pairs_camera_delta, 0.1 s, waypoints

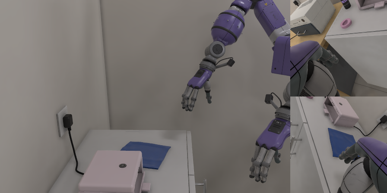R 215 31 1249, 5 95 31, -78 23 -59, 96, tips 15 -12 123, 21 106 124, 4 106 125, -13 107 122. L 335 195 877, 5 95 31, 77 -23 59, 96, tips 15 12 123, 21 -106 124, 4 -106 125, -13 -107 122. Camera 1354, -4 -95 -30

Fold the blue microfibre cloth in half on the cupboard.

R: position x=+0 y=+11 z=+3 rotation rx=-0.2 ry=-0.2 rz=+0.4 | L: position x=+1 y=+11 z=+3 rotation rx=-0.3 ry=-0.2 rz=+0.4
